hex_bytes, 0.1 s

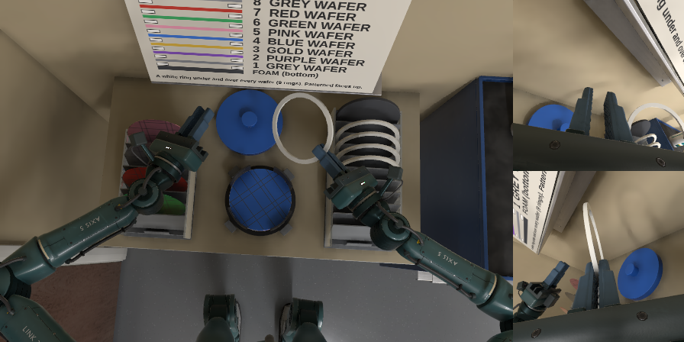R 131 903 201, -60 15 79, 64 69 35, 4. L -111 900 280, 50 17 85, 76 -55 -34, 16. Base. Camera 1957, 0 98 17, 100 0 0

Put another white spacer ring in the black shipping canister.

77B78D81172988F917FFE8757597AF7217619B1DAB800800800
